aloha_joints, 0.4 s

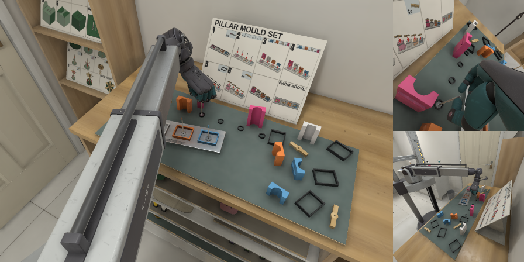R joints -40 86 273 -30 -99 112, 667 396 94, -2 8 -100, 28 -96 -8, 0, tips 17 34 104, 18 62 104, 6 36 87, -8 31 78, -18 32 70. Torso joints 708. Base. Camera 158 -107 710, 46 49 -74, 70 -71 -3
[-0.694, 1.498, 0.273, -0.515, -1.720, 1.960, 0.00, 0.017, 0.034, 0.104, 0.018, 0.062, 0.104, 0.006, 0.036, 0.087, -0.008, 0.031, 0.078, -0.018, 0.032, 0.070, 0.708, 0.000, 0.000, 0.000]

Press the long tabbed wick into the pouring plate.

[-0.694, 1.480, 0.274, -0.514, -1.704, 1.969, 0.00, 0.017, 0.037, 0.104, 0.020, 0.054, 0.103, 0.006, 0.036, 0.087, -0.009, 0.031, 0.077, -0.018, 0.032, 0.071, 0.708, 0.000, 0.000, 0.000]
